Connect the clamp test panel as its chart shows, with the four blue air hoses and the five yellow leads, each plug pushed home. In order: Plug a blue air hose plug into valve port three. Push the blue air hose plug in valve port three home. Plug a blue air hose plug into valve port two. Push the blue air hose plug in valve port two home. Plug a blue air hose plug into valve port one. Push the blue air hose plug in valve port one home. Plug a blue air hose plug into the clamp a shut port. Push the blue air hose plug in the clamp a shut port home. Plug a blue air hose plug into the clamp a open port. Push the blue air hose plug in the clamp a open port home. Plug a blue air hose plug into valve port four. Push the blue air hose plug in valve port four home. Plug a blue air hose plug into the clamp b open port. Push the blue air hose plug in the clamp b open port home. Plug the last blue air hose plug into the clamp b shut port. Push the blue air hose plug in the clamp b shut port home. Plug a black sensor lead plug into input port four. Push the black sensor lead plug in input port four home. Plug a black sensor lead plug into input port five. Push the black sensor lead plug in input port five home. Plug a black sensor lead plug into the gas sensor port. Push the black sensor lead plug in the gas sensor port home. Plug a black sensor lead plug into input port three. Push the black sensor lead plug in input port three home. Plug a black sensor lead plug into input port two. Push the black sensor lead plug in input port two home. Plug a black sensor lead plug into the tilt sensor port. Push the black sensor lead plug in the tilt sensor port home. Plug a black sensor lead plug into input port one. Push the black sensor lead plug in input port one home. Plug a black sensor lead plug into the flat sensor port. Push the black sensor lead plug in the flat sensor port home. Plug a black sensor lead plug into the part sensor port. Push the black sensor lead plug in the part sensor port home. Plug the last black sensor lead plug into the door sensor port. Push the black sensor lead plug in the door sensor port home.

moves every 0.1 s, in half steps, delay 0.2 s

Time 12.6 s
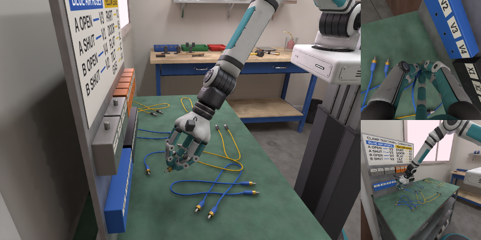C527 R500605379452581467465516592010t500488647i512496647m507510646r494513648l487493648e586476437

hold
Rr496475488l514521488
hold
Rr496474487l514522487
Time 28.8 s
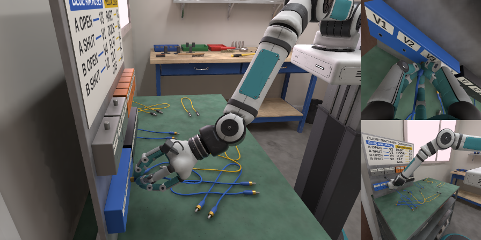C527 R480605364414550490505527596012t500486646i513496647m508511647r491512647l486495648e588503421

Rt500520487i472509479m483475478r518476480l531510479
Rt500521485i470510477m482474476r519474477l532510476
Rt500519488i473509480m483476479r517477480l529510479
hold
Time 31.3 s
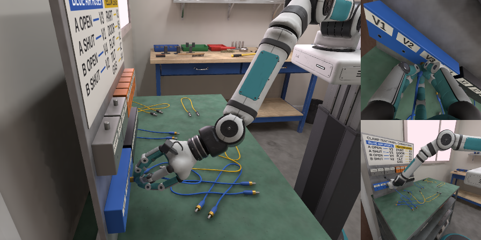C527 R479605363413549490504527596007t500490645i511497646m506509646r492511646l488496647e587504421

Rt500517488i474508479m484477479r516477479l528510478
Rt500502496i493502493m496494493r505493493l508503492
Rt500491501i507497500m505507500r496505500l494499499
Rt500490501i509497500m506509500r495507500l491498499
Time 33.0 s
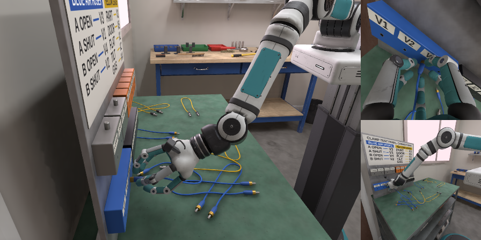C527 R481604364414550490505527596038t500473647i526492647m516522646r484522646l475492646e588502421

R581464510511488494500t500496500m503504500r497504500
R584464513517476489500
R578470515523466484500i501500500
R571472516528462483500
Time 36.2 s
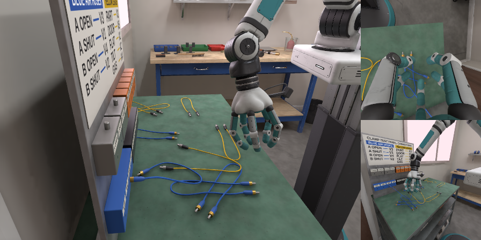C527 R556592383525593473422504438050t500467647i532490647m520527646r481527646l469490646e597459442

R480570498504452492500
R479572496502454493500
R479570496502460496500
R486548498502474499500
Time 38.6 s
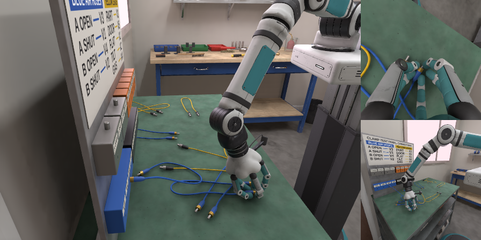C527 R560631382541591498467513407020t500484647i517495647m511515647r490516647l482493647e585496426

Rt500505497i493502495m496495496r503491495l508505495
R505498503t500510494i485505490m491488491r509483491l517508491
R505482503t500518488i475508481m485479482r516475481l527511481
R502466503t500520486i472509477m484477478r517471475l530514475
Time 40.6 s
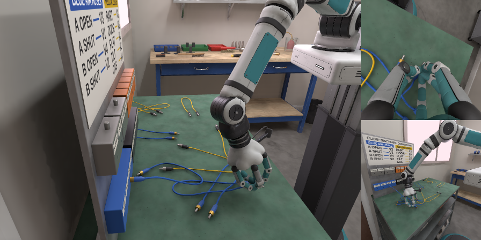C527 R560623380542591495460513409001t500493642i509497644m503505642r495512645l489492645e586490427

R501502479500538500500t500506496i484505490m494490493r508483489l516510489
R501500479498536501500t500514490i474508480m488482483r515475479l526514479
R503500478498536501500t500516488i473509477m487481481r516473476l527513477
R504502479500536500500t500515489i474508478m488482482r515474477l526514478
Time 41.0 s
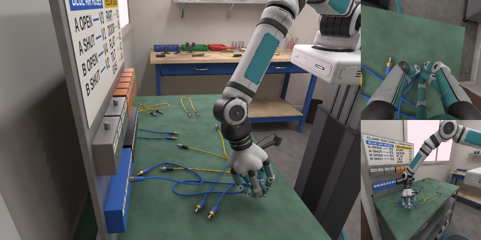C527 R560624373538591482434513426003t500492643i510497644m503506642r494513645l489492645e587490427

R504504479500536500500t500512491i477507481m489484485r513477480l523513481
R506504478498538501500t500507496i483505488m493490492r509482487l517511488
R505504481498538501500t500508495m493489492r510482486l517511487
R505504481498536501500t500510493i479506485m491487489r512479483l520512484
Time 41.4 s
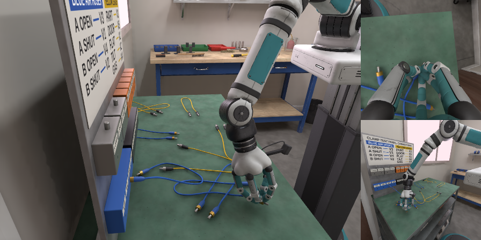C527 R560625367532591473416513447001t500493642i509498644m502505641r495512645l489492645e588488427

R507506479499536498500t500512491i477507482m490485486r513477481l523513481
R510508477499536498500t500514490i475508480m489483484r514475478l525514479
R510512474498536501500m489484485r514475479l524513480
R512514473498532501500t500513491
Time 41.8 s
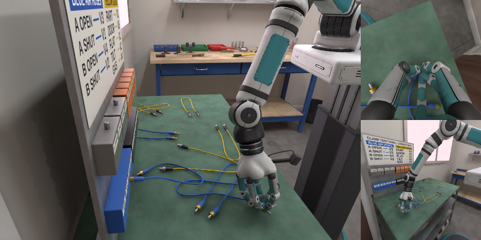C527 R561627362523591465405513472001t500493642i510497644m502505641r495512645l489492645e590487425

R513514475500520500500m489484485
R512510480500508500500t500511492i478507483m491486487r512478481l522512482
Rt500498499i493502493m500498497r503490492l508507492
Rt500484503i513495501m512515504r491507500l488500500
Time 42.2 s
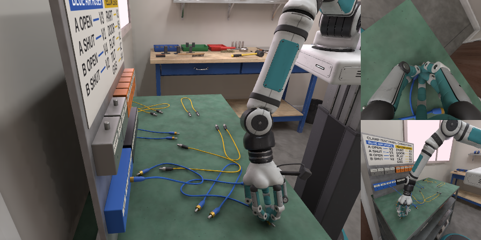C527 R563630356516591461401513491001t500493642i510498644m502505641r495512645l489492645e592488422

R501498502t500478504i521492503m517522506r486514502l480497502
Ri520493503
Rt500486502r490511502l484498502
Rl492499501
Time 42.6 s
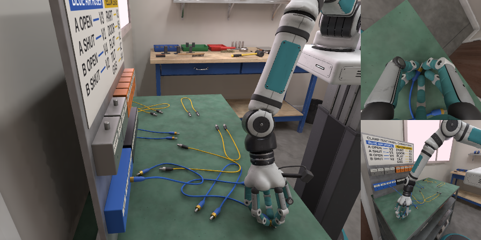C527 R563631355516591461401513491030t500477645i522493645m513518645r486520645l478491645e593489421

Rr495506501l493500501
Rr495506502l493500502
Rr495506502
R502498503l493499503
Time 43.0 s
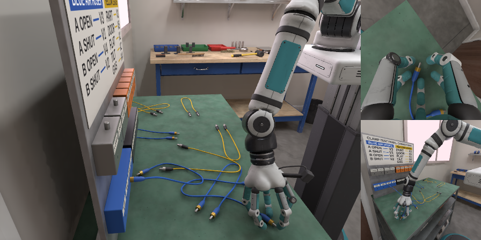C527 R563631355516591461401513491047t500467646i532489647m519526647r483524645l471490645e593489421

R502496503r495506503l492499503
R502490503r495506503
R502482503
R501472507
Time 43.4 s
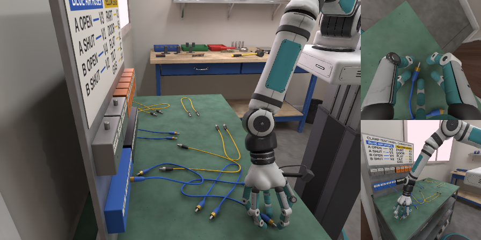C527 R563630355516591461401513491050t500467646i532489647m519527647r480527646l469490646e593489421

R498456514r502498499l502500499
R498456517r503496499l504501499
R499476511l505501499
Rr502498499
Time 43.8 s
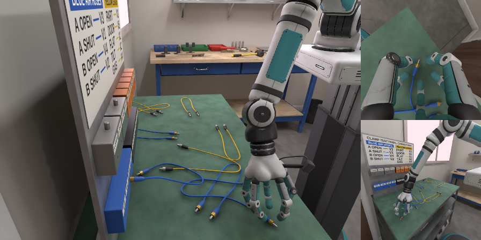C527 R562623356515591460401513491053t500467646i532489647m519527647r478530648l465489648e594484423

Rr501499499
hold
R498494514494500499500
R490488536486500495500
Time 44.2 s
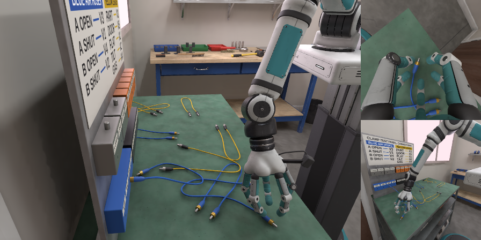C527 R562622357516591461401513491050t500467646i532489647m519527647r480527647l469490647e594481424

R483484549479500493500
R481484553475500491500
R482486552474500490500
R484484551474500490500
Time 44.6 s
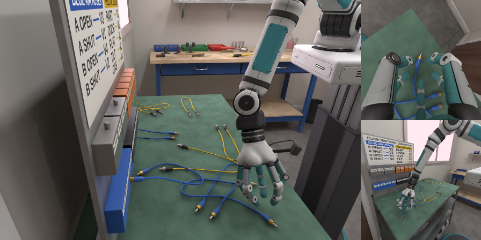C527 R559619364519585451402516490050t500467646i532489647m519527647r481527646l469490647e590480429

R489486541481500492500
R494490525489500496500
R500496510
hold
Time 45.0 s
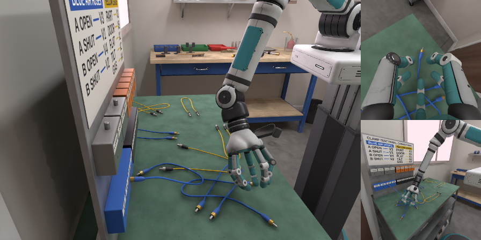C527 R556616373524575438403520487050t500467646i532489647m519527647r481527646l469490647e583480438

hold
R502498503
hold
hold
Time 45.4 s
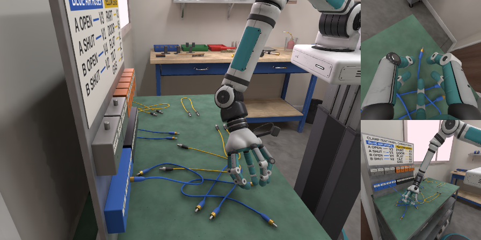C527 R556616374524574437403520487050t500467646i532489647m519527647r481527646l469490647e583480439

hold
R510510474500490500500
R519524447500480500500
R523530439500478500500
R521526448500480500500
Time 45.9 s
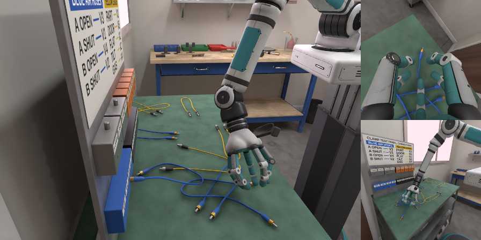C527 R557617372526574438403521484050t500467646i532489647m519527647r481527646l469490647e583482438

R518524461500484500500
R515524473500490500500
R512524483
R508520491t500501500i498501500m499498500r501499500l502500500
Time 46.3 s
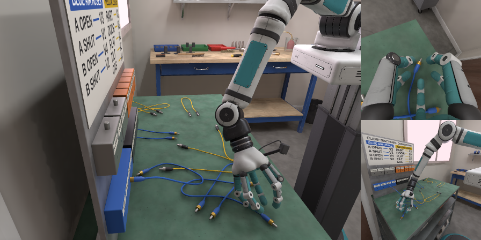C527 R561624360535574443407521470050t500467646i532489647m519527647r481527646l469490647e584492430

R505514496t500505500i495502500m497495500r503496500l506501500
R502508499t500508500i492503500m495493500r505493500l509503500
R501506502t500511500i490503500m493491500r506492500l511504500
R504506502t500511500i489504500m493491500r506491500l511504500
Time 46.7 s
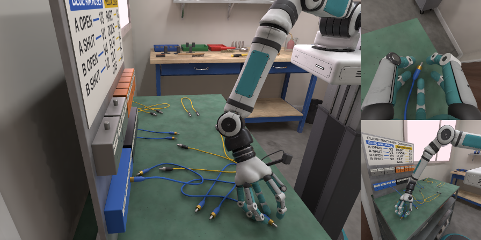C527 R563629357537574444408521468047t500468646i530490647m518525647r482526646l471490647e584497428

R504506502t500511500i488504499m493490499r506491500l511504499
Rt500508500i489504499m496495499r506491500l501501499
R502502503i494502500m496495500r502495500
Rt500504500i496501500m498497500r502493499
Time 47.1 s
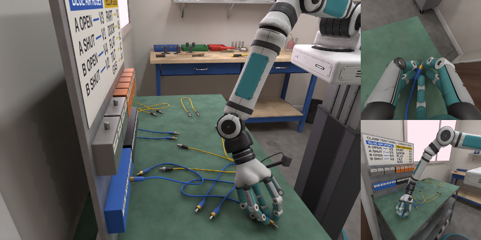C527 R563630357536574444408521468023t500481647i519494647m511515647r489517647l482493647e584498428

Rt500505497i493502496m495493496r504491495l510506496
R502494503t500513492i483506488m489485487r510481487l521510489
R504480502t500518487i475508479m485479479r515475478l529513480
R503458500t500515490i479507483m487482483r513476481l525513482
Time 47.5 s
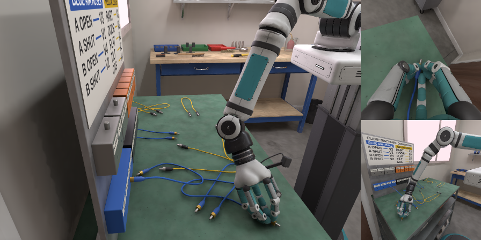C527 R563631357536574444408521468011t500488646i512496646m507510646r493514647l483492646e583498428

R503434500t500514489i478507482m488482483r513475479l524513480
R500420500t500516488i476508480m487481482r514473477l526514478
R500444500i475508479m486480481r514472476l527514477
R503478500t500517487i474508477m485479479r515471474l528515476
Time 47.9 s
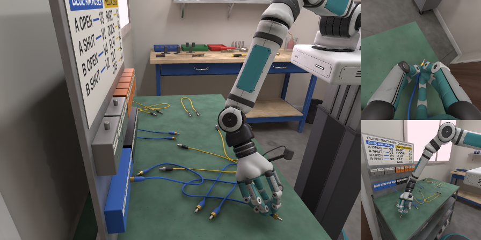C527 R563623357536574444408521468004t500492643i508497643m504506642r496513645l489492645e585491429

Rt500518487i473508476m485478478r516470473l528515475
Rt500517487i473508477m485478479r516471474
Rt500518487m485478478r516471473l529515474
hold
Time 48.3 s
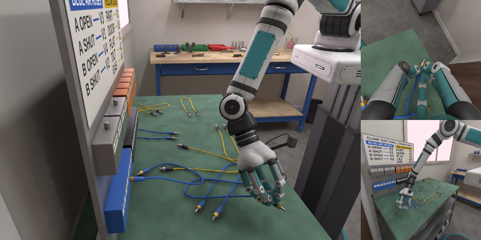C527 R563616357536574444408521468003t500493642i508498643m504506642r496513645l490492644e586486430

hold
Rt500517487l529515475
Rm485479479r515471474l528515475
hold
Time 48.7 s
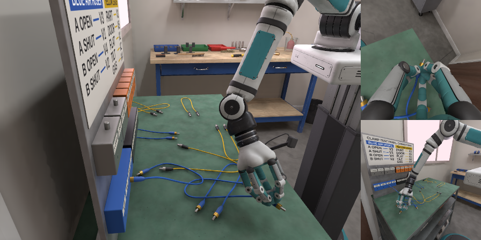C527 R563616357536574444408521468003t500493642i508498643m504506642r496513645l490492644e586486430

Ri474508478l528515476
Rt500516488r515472475
R501498504 B500501500
R502498509m486479480 B500503500
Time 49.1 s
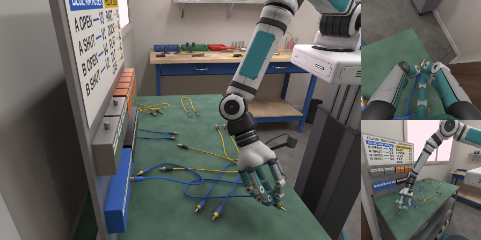C527 R563616357536574444408521468003t500493642i508498643m504506642r496513645l490492644e586486430

R501498512 B499504500
R500496513 B499506500
R501496517 B499508500
R498498520 B499509500
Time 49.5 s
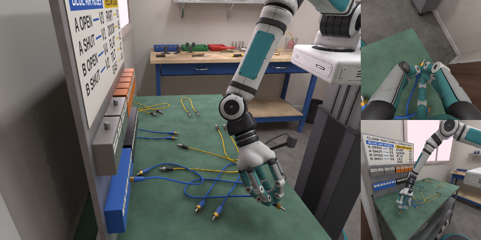C527 R563616357536574444408521468003t500493642i508498643m504506642r496513645l490492644e586486429

R498498524 B499510500
R500498526 B499511500
R500498526 B499512500
R499498528 B498513501
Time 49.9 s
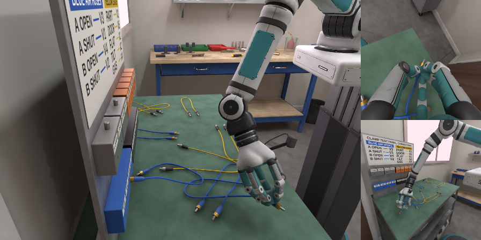C527 R563616357536574444408521468003t500493642i508498643m504506642r496513645l490492644e586484427

R499498531 B498515501
R500498533 B498515500
R499496534 B498516500
R497496535 B498516500
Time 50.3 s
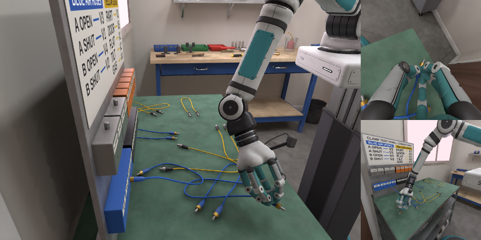C527 R563616357536574444408521468003t500493642i508498643m504506642r496513645l490492644e585483424

R499498534 B498516500
R500500536 B498516500
R499498534 B498517500
R499496534 B498516501
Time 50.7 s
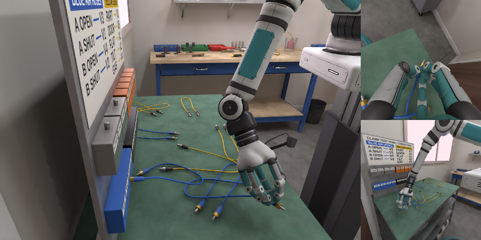C527 R563616357536574444408521468003t500493642i508498643m504506642r496513645l490492644e584481421

R499496534 B498515501
R499496531 B498515500
R499498531 B499515500
R499500528 B499514500
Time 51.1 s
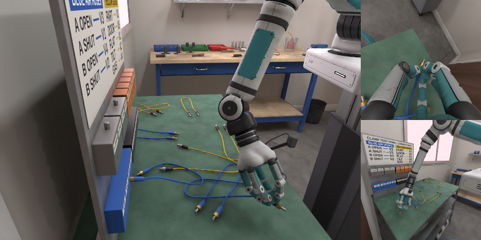C527 R563616357536574444408521468003t500493642i508498643m504506642r496513645l490492644e584480418

R500498526 B499512500
R498498524 B498511500
R500498523 B498510500
R502498519 B499509500
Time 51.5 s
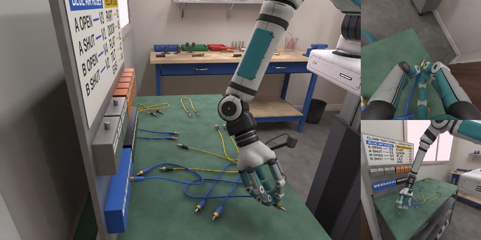C527 R563616357536574444408521468003t500493642i508498643m504506642r496513645l490492644e583479415

R501498514 B500507501
R500498513 B500505500
R500498510 B499504500
R501496507
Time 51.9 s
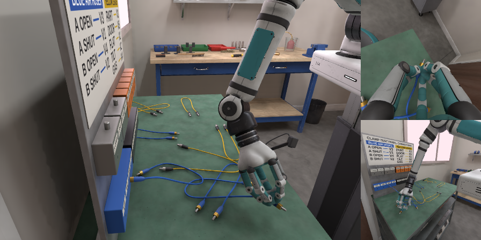C527 R563616357537574444408521468003t500493642i508498643m504506642r496513645l490492644e583479413

hold
hold
hold
hold
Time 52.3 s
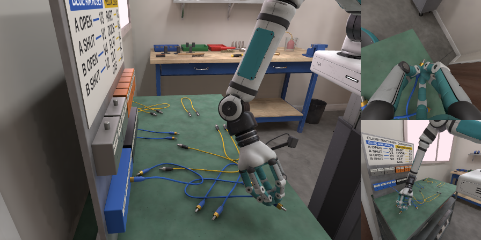C527 R563616357537574444408521468003t500493642i508498643m504506642r496513645l490492644e583478412

hold
R476490501505520503500
R449482499509542505500
R442478500512550506500
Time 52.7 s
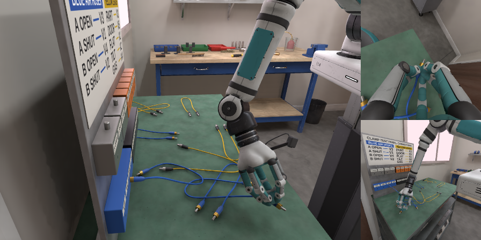C527 R563616357537574444408521468003t500493642i508498643m504506642r496513645l490492644e583478412

R446482499512550506500
R448484498511550504500
R450484498511550504500
R453482499511550504500
